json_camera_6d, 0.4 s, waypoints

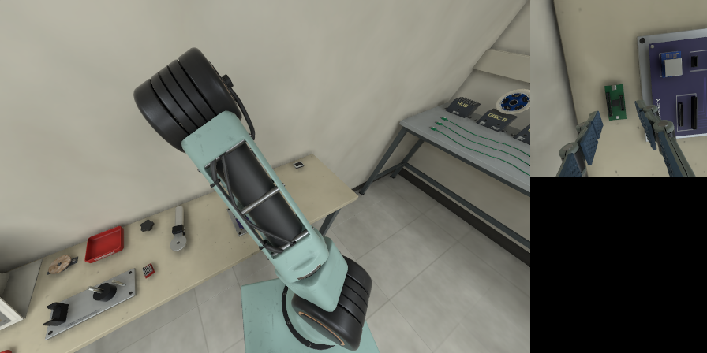R -115 41 770, 0 67 74, 60 60 -53, 52. Base. Camera 673, 0 -67 -74
{"arm": {"position": [-0.115, 0.041, 0.770], "rotation": [0.803, -0.441, 0.400, 0.596, 0.600, -0.534], "gripper": 0.052}, "base": [0.000, 0.000, 0.000]}

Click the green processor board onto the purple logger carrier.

{"arm": {"position": [-0.117, 0.048, 0.781], "rotation": [0.885, -0.345, 0.314, 0.466, 0.661, -0.588], "gripper": 0.052}, "base": [0.000, 0.000, 0.000]}
